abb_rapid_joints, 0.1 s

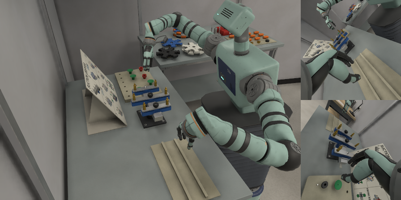R joints 101 86 -70 115 132 -67 10, 479 -178 172, 0 0 -100, 49 87 1, 36, tips 13 15 105, 17 63 105, 3 64 105. L joints 39 82 -1 99 157 -115 -14, 442 356 140, 1 0 -100, -13 99 0, 36, tips 13 -15 104, 18 -64 105, 3 -63 105. Torso joints 180. Base. Camera 656 911 750, -13 -80 -58, -98 18 -3
T_ROB_R: MoveAbsJ [101.0,85.8,-70.1,115.0,132.5,-67.2,9.5], vmax, fine, tool0;
T_ROB_R: g_MoveTo 35.7;
T_ROB_R: Set_thumb [13.1,15.1,104.5];
T_ROB_R: Set_index [17.4,63.3,105.4];
T_ROB_R: Set_middle [3.1,63.6,105.4];
T_ROB_L: MoveAbsJ [38.8,81.8,-0.7,99.2,157.2,-115.0,-14.4], vmax, fine, tool0;
T_ROB_L: g_MoveTo 35.7;
T_ROB_L: Set_thumb [12.7,-15.0,104.3];
T_ROB_L: Set_index [17.9,-63.5,105.1];
T_ROB_L: Set_middle [3.1,-63.2,105.0];
Set_torso [179.9];
Set_base [0.0,0.0,0.0];

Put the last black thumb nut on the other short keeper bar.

T_ROB_R: MoveAbsJ [97.5,86.2,-68.7,113.0,137.9,-69.0,-1.2], vmax, fine, tool0;
T_ROB_R: g_MoveTo 35.5;
T_ROB_R: Set_thumb [13.6,15.8,104.3];
T_ROB_R: Set_index [18.0,62.5,105.3];
T_ROB_R: Set_middle [3.1,63.6,105.5];
T_ROB_L: MoveAbsJ [38.8,81.9,-0.8,99.2,157.2,-115.0,-14.4], vmax, fine, tool0;
T_ROB_L: g_MoveTo 35.9;
T_ROB_L: Set_thumb [12.9,-14.8,104.3];
